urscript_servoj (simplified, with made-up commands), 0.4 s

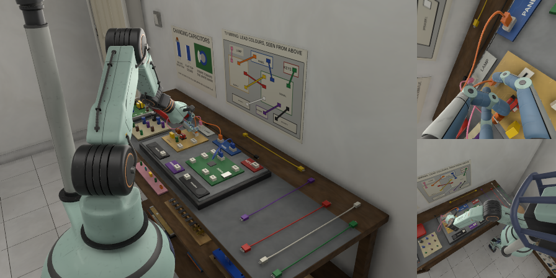R joints -55 49 89 104 -38 117, 480 464 89, 67 0 -74, -74 1 -67, 31, tips 0 28 102, 18 10 147, -18 10 147. Torso joints 320. Base. Camera -134 -715 758, 43 76 -49, 84 -53 -8
servoj([-0.9656, 0.8597, 1.5607, 1.8226, -0.6611, 2.0499])
rq_move(200)
set_thumb([0.000, 0.028, 0.102])
set_index([0.018, 0.010, 0.147])
set_middle([-0.018, 0.010, 0.147])
set_torso([0.320])
set_base([0.000, 0.000, 0.0000])

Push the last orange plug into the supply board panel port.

servoj([-0.9625, 0.8541, 1.5594, 1.8301, -0.6608, 2.0375])
set_middle([-0.019, 0.010, 0.147])
